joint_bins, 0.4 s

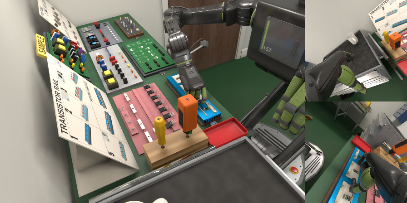R joints 78 50 -77 115 98 -62 -23, 399 -91 831, -1 0 -100, 10 99 0, 32, tips 16 15 108, 16 79 109, 6 45 64, -10 41 58, -22 41 52. L joints 100 50 -45 99 76 -115 39, 458 289 1124, 0 0 -100, -100 0 0, 96, tips 15 12 123, 21 -106 124, 4 -106 125, -13 -107 122, -28 -104 102. Torso joints 280. Base. Camera 814 425 1431, -30 -67 -68, -87 49 -10

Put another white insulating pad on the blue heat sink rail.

127 128 128 128 127 129 128 43 128 128 128 128 129 128 128 128 128 128 128 128 128 128 128 128 128 128 128 128 128 128 255 128 128 128 128 128 128 128 128 128 128 128 128 128 128 128 128 128 128 128
